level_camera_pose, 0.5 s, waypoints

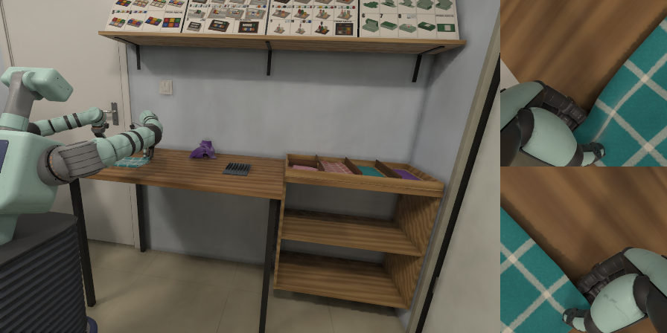R -533 333 1266, -7 80 -60, 11 60 79, 11, tips 13 28 104, 18 52 105, 3 51 105. L -786 333 1286, -9 83 -55, -13 -56 -82, 13, tips 13 -27 104, 18 -52 105, 3 -52 105. Base. Camera 1158, 2 27 96, 100 -6 0
R367583567493580440511560579011t500500500i500500500m500500500 L304583571491583445487444418013t500500500i500500500m500500500 B500500500

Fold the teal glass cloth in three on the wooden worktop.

R367583567493584446511555583017t500497500i500502500m500501500 L303583570493589454486454412019t500504500i500497500m500497500
